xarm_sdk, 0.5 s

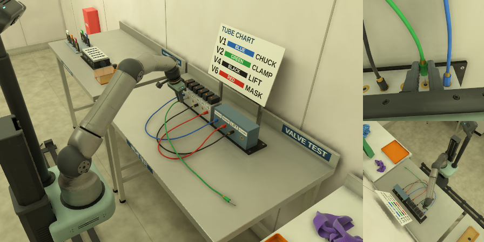R 678 297 68, 26 0 -97, 1 100 0, 13. Base. Camera -93 -887 907, 45 69 -57, 83 -55 0
arm.set_servo_cartesian([678.5, 296.7, 68.3, -180.0, 15.0, 179.7])
arm.set_gripper_position(103)
base.move(0.0, 0.0, 0.0)

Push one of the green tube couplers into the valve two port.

arm.set_servo_cartesian([690.6, 296.8, 67.5, -180.0, 15.0, 179.6])
arm.set_gripper_position(0)
